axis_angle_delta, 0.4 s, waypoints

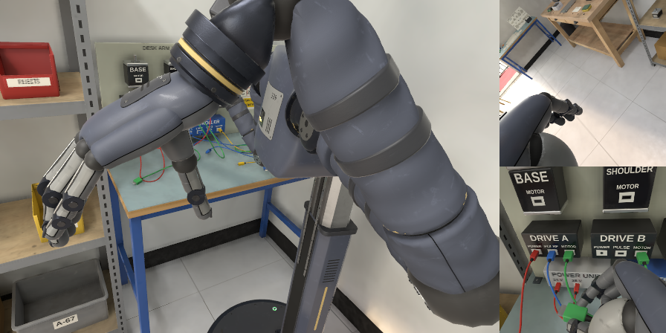R 317 -542 246, 65 11 -75, 16 -99 0, 5, tips 17 33 124, 15 62 126, 6 45 62, -10 43 56, -22 42 51. L 388 470 482, 0 0 -100, -100 0 0, 96, tips 15 12 123, 21 -106 124, 4 -106 125, -13 -107 122, -28 -104 102. Base. Camera 360 731 666, -24 -86 -46, -97 22 9

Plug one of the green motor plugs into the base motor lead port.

right position: 10.2 2.9 4.2; rotation: 0.00 0.04 -1.00 25.8; gripper: 0.0; thumb: 0.4 4.0 -2.1; index: 0.9 -3.9 -2.3; middle: 0.0 0.0 0.0; ring: 0.0 0.0 0.0; little: 0.0 0.0 0.0
left position: 0.0 0.0 0.0; rotation: -0.82 0.56 -0.13 0.1
base: 0.0 0.0 0.0
